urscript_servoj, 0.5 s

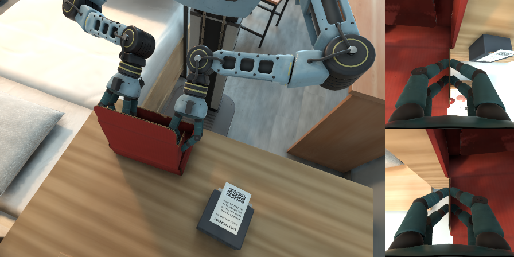R joints 37 35 -60 121 2 -88 -21, 525 -116 146, 78 -7 -63, 9 100 1, 0, tips 19 -6 130, 19 6 130, -19 7 131, -19 -6 130. L joints 79 35 -101 119 21 -84 10, 523 88 146, 77 6 -63, -8 100 0, 0, tips 18 6 130, 19 -7 130, -19 -7 130, -19 6 130. Torso joints 717. Base. Camera 742 174 699, -44 -12 -89, -34 94 4
servoj([0.6527, 0.6086, -1.0521, 2.1140, 0.0399, -1.5309, -0.3607]) # right
rq_move(255) # right
set_thumb([0.019, -0.006, 0.130]) # right
set_index([0.019, 0.006, 0.130]) # right
set_middle([-0.019, 0.007, 0.131]) # right
set_ring([-0.019, -0.006, 0.130]) # right
servoj([1.3713, 0.6032, -1.7711, 2.0720, 0.3742, -1.4689, 0.1667]) # left
rq_move(255) # left
set_thumb([0.018, 0.006, 0.130]) # left
set_index([0.019, -0.007, 0.130]) # left
set_middle([-0.019, -0.007, 0.130]) # left
set_ring([-0.019, 0.006, 0.130]) # left
set_torso([0.717])
set_base([0.000, 0.000, 0.0000])

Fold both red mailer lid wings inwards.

servoj([0.4535, 0.7075, -1.3146, 2.0550, -0.7850, -1.2879, 0.0452]) # right
set_thumb([0.019, 0.016, 0.117]) # right
set_index([0.019, -0.025, 0.108]) # right
set_middle([-0.019, -0.028, 0.106]) # right
set_ring([-0.019, 0.024, 0.109]) # right
servoj([1.2219, 0.5233, -2.1140, 2.0192, -0.3920, -1.6431, 0.4930]) # left
set_thumb([0.019, -0.015, 0.117]) # left
set_index([0.019, 0.025, 0.108]) # left
set_middle([-0.019, 0.025, 0.108]) # left
set_ring([-0.019, -0.027, 0.107]) # left
set_base([0.000, 0.000, 0.0005])
